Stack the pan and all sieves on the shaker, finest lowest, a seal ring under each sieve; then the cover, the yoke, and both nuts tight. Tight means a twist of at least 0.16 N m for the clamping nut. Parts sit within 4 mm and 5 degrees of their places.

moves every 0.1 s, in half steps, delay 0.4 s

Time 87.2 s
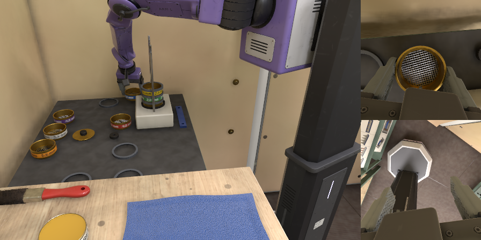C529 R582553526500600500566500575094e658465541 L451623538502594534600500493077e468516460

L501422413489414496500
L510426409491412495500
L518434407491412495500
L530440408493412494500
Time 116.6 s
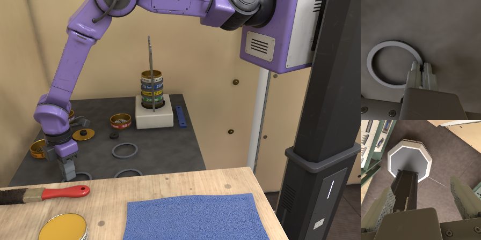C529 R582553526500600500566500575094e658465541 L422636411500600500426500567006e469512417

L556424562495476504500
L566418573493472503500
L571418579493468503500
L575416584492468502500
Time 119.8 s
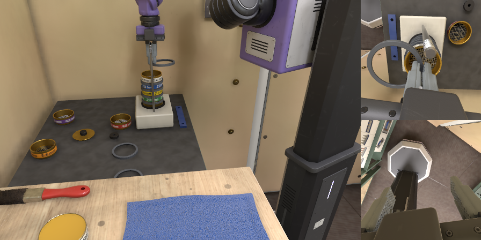C529 R582553526500600500566500575094e658465541 L475581501500600495400501503006e522462477

hold
hold
hold
hold
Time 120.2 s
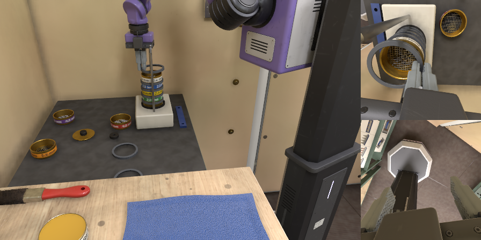C529 R582553526500600500566500575094e658465541 L468586503500600500400500505006e514465478

L497502499501500502500
L496502500501500506500
L493506499
L496508500501500506500
L497512499
L500514500
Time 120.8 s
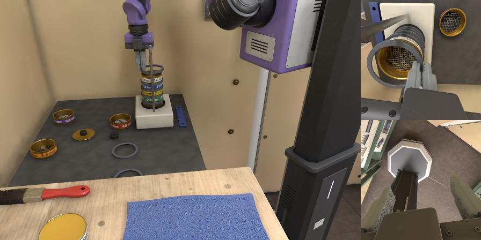C529 R582553526500600500566500575094e658465541 L468587503499600500400499505006e514465478

L500514500
hold
hold
L500502500
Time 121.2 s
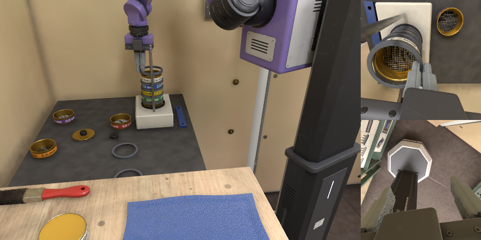C529 R582553526500600500566500575094e658465541 L467588503496600501400496505006e514466479

L500502500500500500511
hold
L500500500
hold
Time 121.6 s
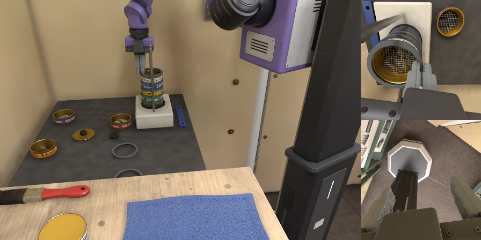C529 R582553526500600500566500575094e658465541 L467589503496600501400496505006e513467479

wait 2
L499492498500500496500
L496484497498502492500
L488478493498504492500
L477480489500510496500
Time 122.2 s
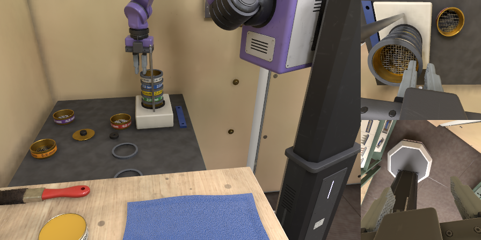C529 R582553526500600500566500575094e658465541 L467590503496600501400496505017e513467479

L463488482499514498500
L450500475500522500500
L441522468500530500500
L435546462500538500500
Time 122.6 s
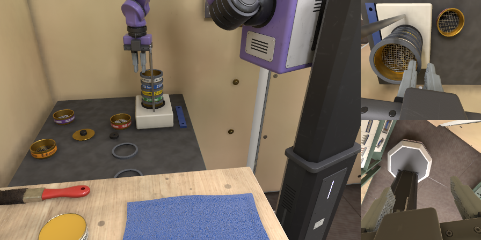C529 R582553526500600500566500575094e658465541 L465587502500600500400500507017e512466477

L433578457500546500500
L437604455500552500540
L445622455500556500540
L457630461501556502540
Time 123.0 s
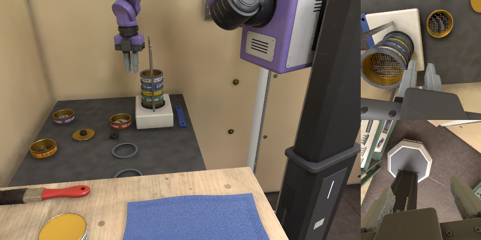C529 R583553526500600500566500575094e658465541 L457589498500600500402500521017e504468474

L471624467501552502530
L483614473501544502500
L496592482499534503500
L503570488499522503500
